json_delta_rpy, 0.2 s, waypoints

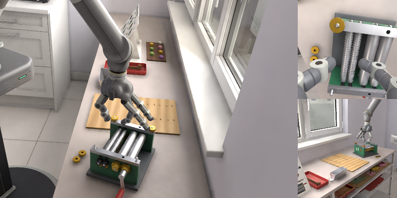R 515 182 182, 1 1 -100, 97 24 1, 40, tips 0 -33 175, 30 124 157, 0 30 178, -30 124 157. Base. Camera 961 -597 858, -32 78 -54, 89 44 10

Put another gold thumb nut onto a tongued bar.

{"arm": {"position": {"x": -18.7, "y": -13.1, "z": -1.1}, "rotation": {"roll": 0.0, "pitch": 0.5, "yaw": 25.5}, "thumb": {"thumb_x": 0.0, "thumb_y": -0.1, "thumb_z": -0.1}, "index": {"index_x": 0.0, "index_y": -0.5, "index_z": 0.4}, "middle": {"middle_x": 0.0, "middle_y": 0.1, "middle_z": -0.1}, "ring": {"ring_x": 0.0, "ring_y": -0.8, "ring_z": 0.6}}}
